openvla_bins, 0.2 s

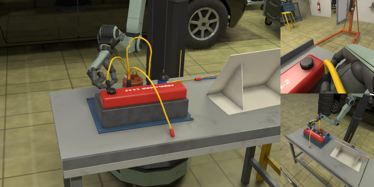R -135 -22 1592, 39 92 -4, -79 31 -54, 4, tips 24 38 128, 27 69 130, 8 54 75, -13 52 67. Base. Camera 843, 2 -89 -46

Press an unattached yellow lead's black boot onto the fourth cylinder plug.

129 132 130 128 128 128 0 128 128 128 128 128 128 128 128 128 128 128 128 128 128 128
